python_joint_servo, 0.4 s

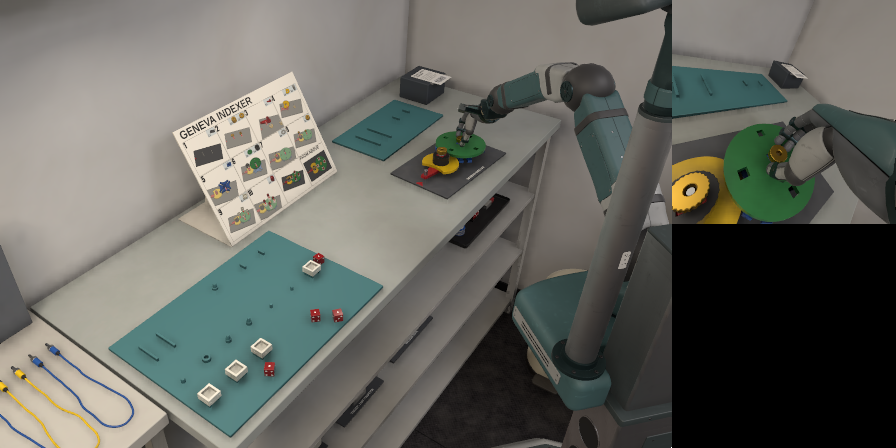R joints -1 46 78 12 25, 791 42 68, 16 26 -95, 95 -32 7, 28, tips 14 24 124, 24 67 125, 5 67 125. Torso joints 592. Base. Camera -690 740 960, 78 -17 -60, -22 -98 -1
arm.servo_j([-0.019, 0.811, 1.356, 0.203, 0.435])
arm.gripper.move(0.028)
arm.move_thumb(0.014, 0.024, 0.124)
arm.move_index(0.024, 0.067, 0.125)
arm.move_middle(0.005, 0.067, 0.125)
torso.move(0.592)
base.move(0.000, 0.000, 0.000)

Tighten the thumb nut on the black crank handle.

arm.servo_j([-0.018, 0.810, 1.356, 0.204, 0.436])
arm.gripper.move(0.037)
arm.move_thumb(0.015, 0.020, 0.124)
arm.move_index(0.024, 0.073, 0.125)
arm.move_middle(0.006, 0.074, 0.125)
